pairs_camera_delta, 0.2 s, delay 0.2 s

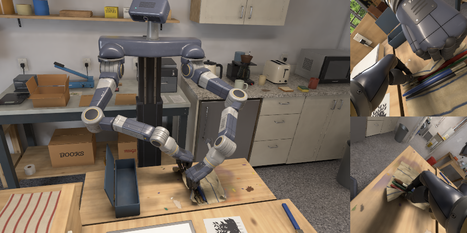R 41 250 1160, 0 89 45, 96 -13 24, 0, tips 15 39 125, 18 53 126, 7 45 63, -10 43 56, -22 41 51. L 75 305 1056, -5 90 44, 96 -7 27, 0, tips 15 -42 126, 17 -54 126, 6 -45 63, -10 -43 56, -22 -42 51. Base. Camera 777, 5 -90 -44

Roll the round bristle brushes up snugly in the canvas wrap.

R: position x=+6 y=-2 z=+1 rotation rx=-0.4 ry=-1.1 rz=+2.2 grip=+1 thumb thumb_x=+1 thumb_y=+16 thumb_z=-5 index index_x=+1 index_y=-14 index_z=-5 middle middle_x=+0 middle_y=+0 middle_z=+0 ring ring_x=+0 ring_y=+0 ring_z=+0 little little_x=+0 little_y=+0 little_z=+0 | L: position x=+6 y=-1 z=+1 rotation rx=-0.4 ry=-0.6 rz=+1.2 thumb thumb_x=+1 thumb_y=-16 thumb_z=-5 index index_x=+2 index_y=+16 index_z=-6 middle middle_x=+0 middle_y=+0 middle_z=+0 ring ring_x=+0 ring_y=+0 ring_z=+0 little little_x=+0 little_y=+0 little_z=+0 | base forward=+0 left=+0 turn_left=+0.0
